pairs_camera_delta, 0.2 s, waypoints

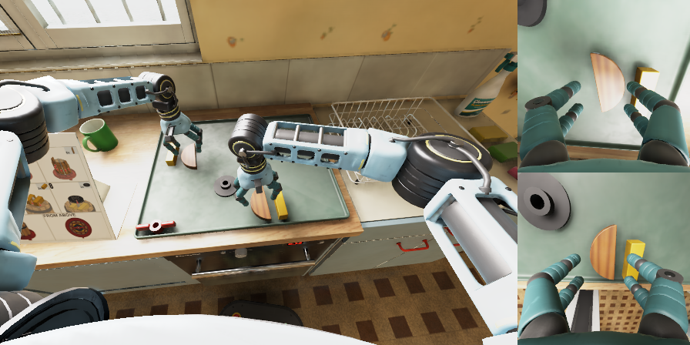R -2 60 576, 8 58 81, 98 -21 6, 62, tips 19 -39 131, 19 39 131, -19 39 131, -19 -38 131. L -243 -88 704, 8 59 80, -99 11 2, 62, tips 19 39 131, 19 -39 131, -19 -39 131, -19 39 131. Base. Head 7 53. Camera 1488, 0 -59 -81

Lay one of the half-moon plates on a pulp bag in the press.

R: position x=+0 y=+0 z=+0 thumb thumb_x=+0 thumb_y=+0 thumb_z=+0 index index_x=+0 index_y=+0 index_z=+1 middle middle_x=+0 middle_y=+0 middle_z=+0 ring ring_x=+0 ring_y=+0 ring_z=+0 | L: position x=-1 y=+13 z=+17 rotation rx=+0.1 ry=+0.0 rz=+0.0 grip=+1 thumb thumb_x=+0 thumb_y=+1 thumb_z=+0 index index_x=+0 index_y=+0 index_z=+0 middle middle_x=+0 middle_y=+0 middle_z=+0 ring ring_x=+0 ring_y=+0 ring_z=+0 | base forward=+0 left=+0 turn_left=+0.0
